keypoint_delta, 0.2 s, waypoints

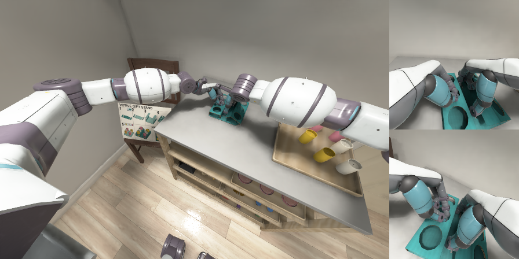R 192 513 561, -15 99 7, 46 1 89, 51, tips 20 9 153, 21 107 154, 8 54 93. L 155 499 581, 59 74 -31, -47 0 -88, 0, tips 23 -50 153, 25 -67 154, 9 -54 91. Base. Head 22 52. Camera 1375, 0 79 62, 100 0 0

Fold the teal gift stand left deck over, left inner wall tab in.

R497501502502500504498500496t502501500i501500501m500500500 L501505499500500500500500500t499503500i499497501m500500500 B500500500 E499500
